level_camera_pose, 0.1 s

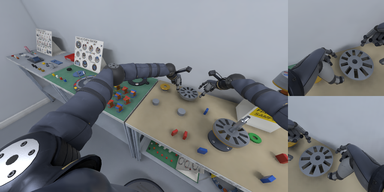R 397 448 520, -34 93 13, 37 0 93, 51, tips 15 2 124, 20 92 125, 7 43 74, -10 41 66, -22 40 59. L 260 449 574, 34 93 -13, -37 0 -93, 49, tips 15 -3 124, 21 -90 126, 6 -44 74, -10 -40 66, -21 -39 59. Base. Camera 521, 0 69 73, 100 0 0
R599612380466593513537500593051t500500500i500500500m500500500r500500500l500500500 L565612394534593487463500407049t500500500i500500500m500500500r500500500l500500500 B500500500

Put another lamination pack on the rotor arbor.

R599612380466593513537500593048t500501500i500498500m500500499 Lr500500499
